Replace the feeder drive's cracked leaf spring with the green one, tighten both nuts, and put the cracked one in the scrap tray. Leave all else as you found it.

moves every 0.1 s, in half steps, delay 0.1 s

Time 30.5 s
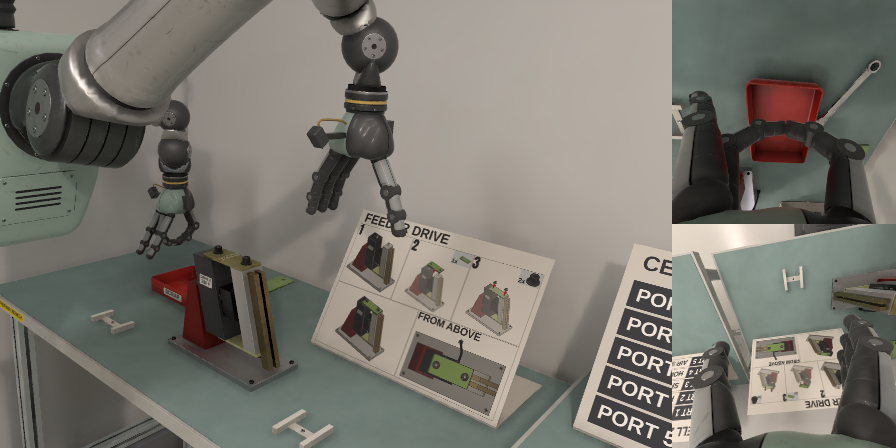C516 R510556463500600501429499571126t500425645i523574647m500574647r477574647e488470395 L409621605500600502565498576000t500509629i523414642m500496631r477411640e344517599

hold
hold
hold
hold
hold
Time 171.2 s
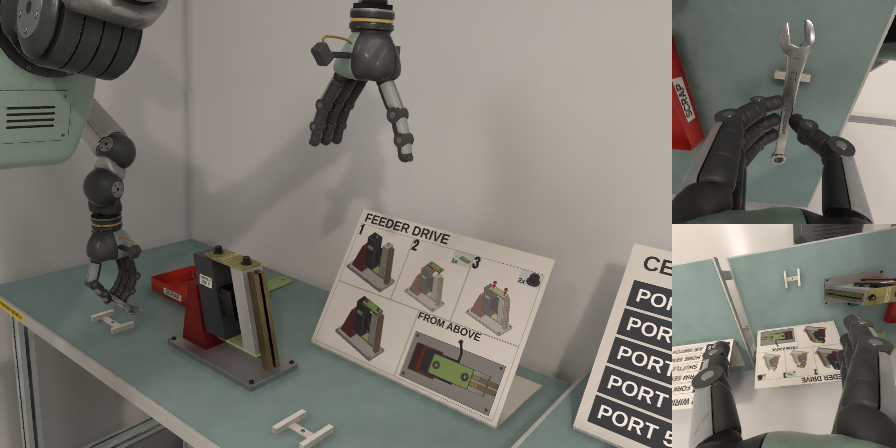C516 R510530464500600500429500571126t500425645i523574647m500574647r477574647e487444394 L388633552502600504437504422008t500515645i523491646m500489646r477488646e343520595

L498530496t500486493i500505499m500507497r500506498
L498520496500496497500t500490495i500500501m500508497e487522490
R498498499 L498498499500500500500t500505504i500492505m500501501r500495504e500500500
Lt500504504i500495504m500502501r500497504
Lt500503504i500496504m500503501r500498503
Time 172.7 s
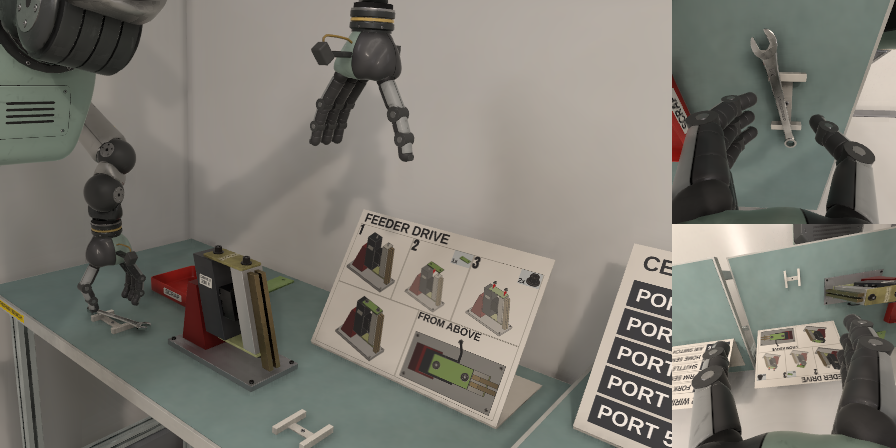C516 R510530464500600500429500571126t500425645i523574647m500574647r477574647e488443394 L388633551501600502427502432070t500543646i523460648m500455647r477459647e341522594

L499464502498536503500i500494499e505470509
L500464503496538502500
L502464501499538502500
L503466500499538502500
L504466498499538502500
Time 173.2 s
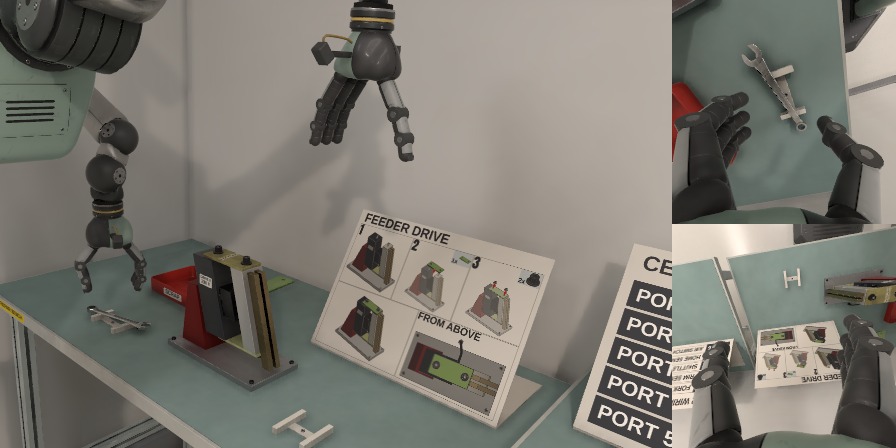C516 R510530464500600500429500571126t500425645i523574647m500574647r477574647e488443394 L389623551500600500408500461079t500549645i523452647m500452647r477452647e342515596

L504468498500536500500
L504468498500536500500e514476505
L504466498500538500500
L501468498500538500500
L503468500500538500500
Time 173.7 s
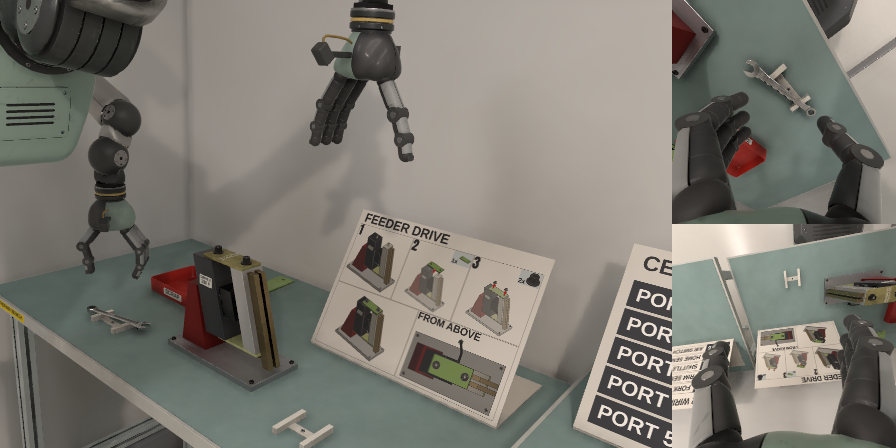C516 R510530464500600500429500570126t500425645i523574647m500574647r477574647e488443394 L390614551500600500400500496079t500549645i523452647m500452647r477452647e344509597

L503472500500536500500
L506472499502536501500
L504472498500536500500
L504470501500538500500
L504468501500538500500e509472502
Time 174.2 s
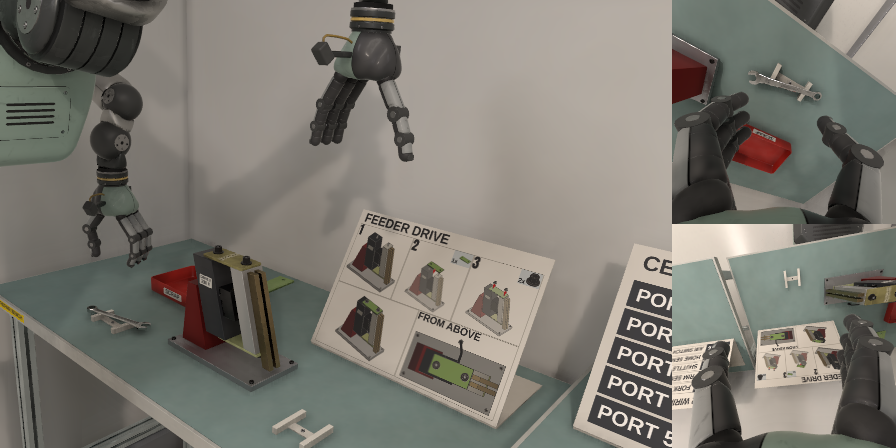C516 R510530464500600500429500571126t500425645i523574647m500574647r477574647e488443394 L392607551500600500405500530079t500549645i523452647m500452647r477452647e345504598

L504468498500538500500
L505470496500538500500
L505470496500536500500
L505470496500536500500
L502472497502536501500
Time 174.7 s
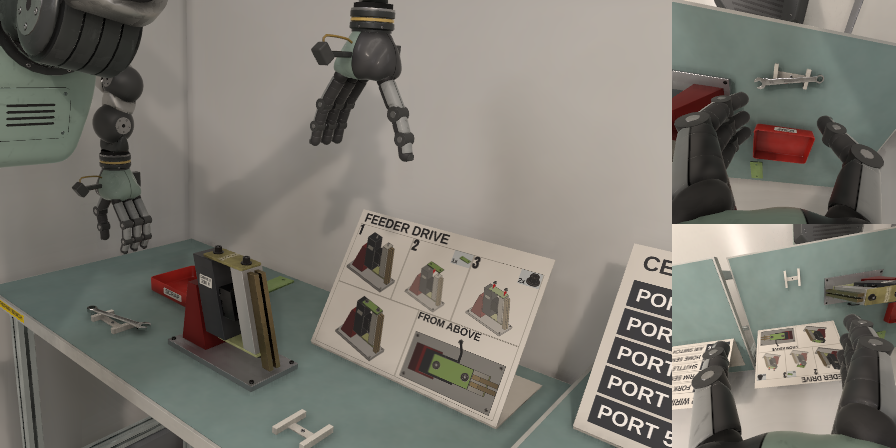C516 R510530464500600500429500571126t500425645i523574647m500574647r477574647e488443394 L394598551500600500421500562079t500549645i523452647m500452647r477452647e346498598

L504474495502538501500
L505472496500538500500
L506472499500536500500
L506472499500536500500e508470499
L504472498500536500500e512456497
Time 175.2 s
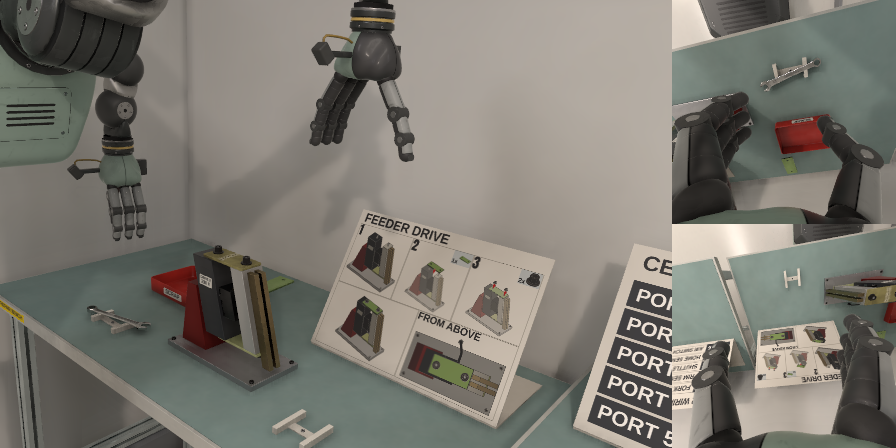C516 R510530464500600500429500571126t500425645i523574647m500574647r477574647e488443394 L395591550500600501448500585079t500549645i523452647m500452647r477452647e348493598

L504472498500538500500e511456496
R497500498 L504474498500538500500
L504472498500538500500
L502474497500536500500
L502474497500536500500
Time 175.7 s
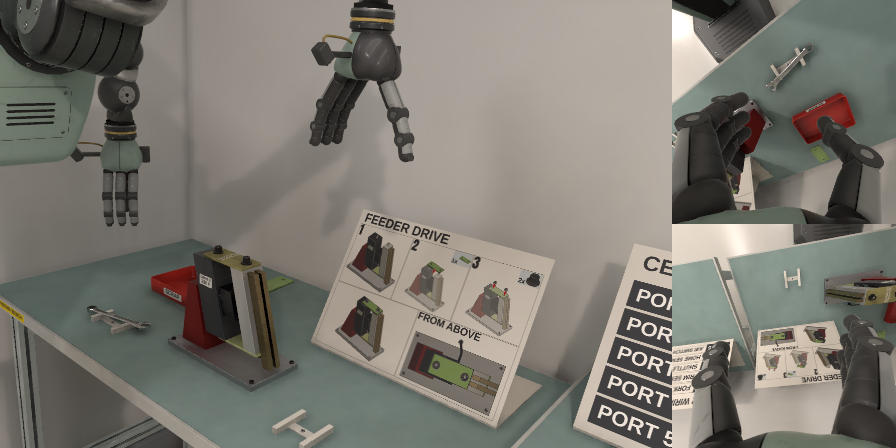C516 R510530464500600500429500571126t500425645i523574647m500574647r477574647e488443394 L397584550500600501481499598079t500549645i523452647m500452647r477452647e350484598

L505476496500536500500
L507476498500538500500
L504476498500538500500e504476495
L504476498500536500500
L504476501500536500500e504474495
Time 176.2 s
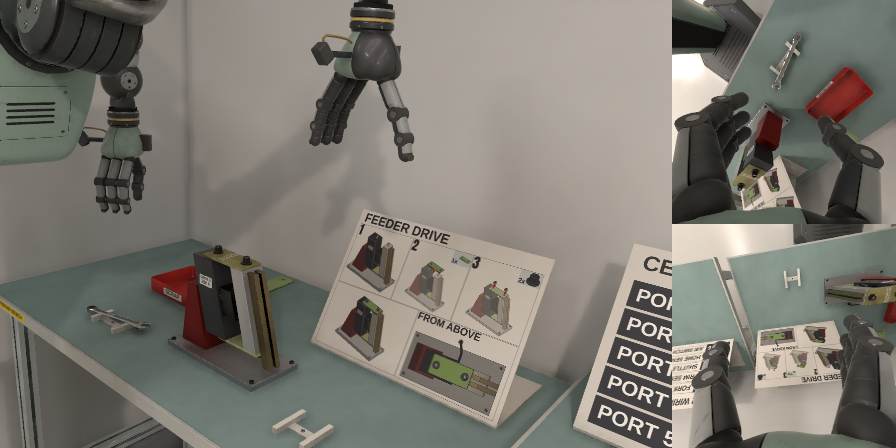C516 R510530464500600500429500571126t500425645i523574647m500574647r477574647e488443394 L399577550501600500517499599079t500549645i523452647m500452647r477452647e350479597

L504476501500538500500e505462491
L506478502500538500500
L506480499500538500500
L506478499500536500500
L501480498500532500500
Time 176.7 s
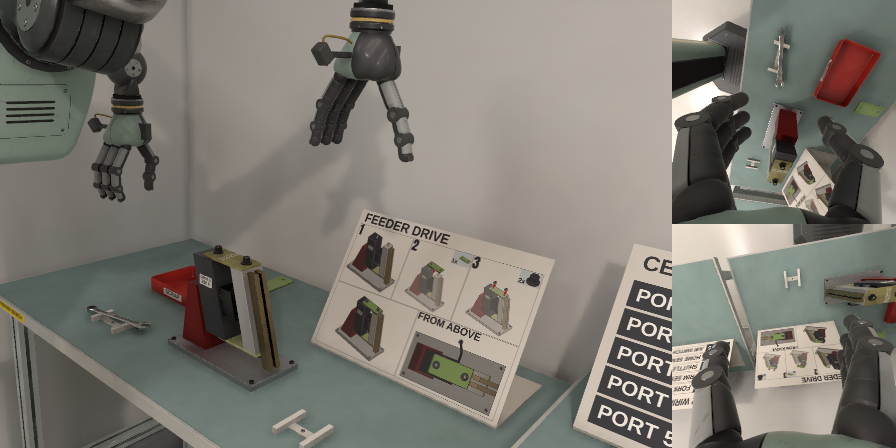C516 R510530464500600500429500571126t500425645i523574647m500574647r477574647e488443394 L401571550501600500550500587079t500549645i523452647m500452647r477452647e351472595

L500484500500526500500e499484494
L500490500500518500500
L500494500500510500500
L498496499500506500500
hold
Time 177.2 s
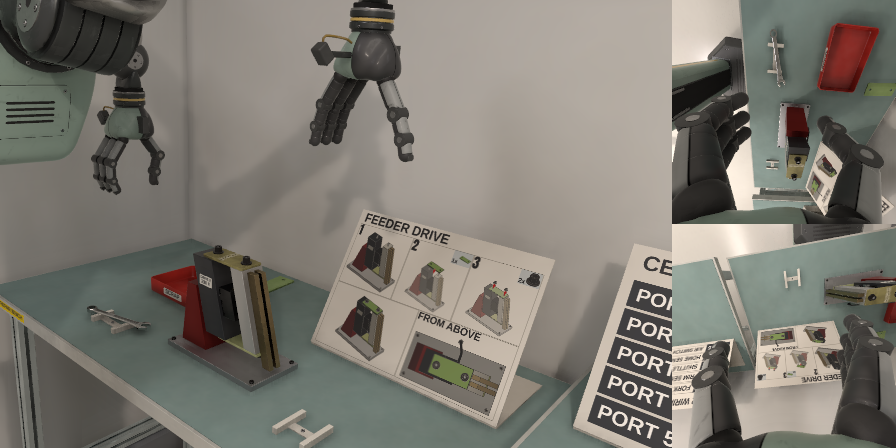C516 R510530464500600500429500571126t500425645i523574647m500574647r477574647e488443394 L402568550500600500565500576079t500549645i523452647m500452647r477452647e351468594

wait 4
L498500499
hold
hold
hold
B505500500
B516500500
B529500499
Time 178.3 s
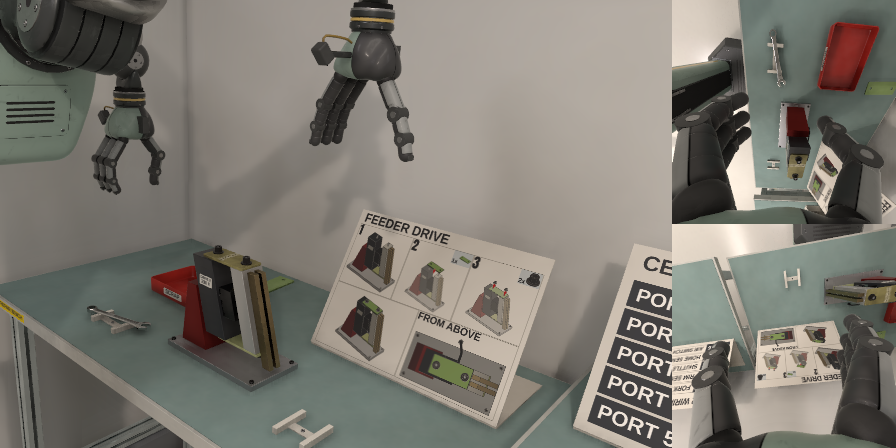C516 R510530464500600500429500571126t500425645i523574647m500574647r477574647e488443394 L402568550500600500566500575079t500549645i523452647m500452647r477452647e351468595

B536500499
B536500499
B527500499
B513500500
hold
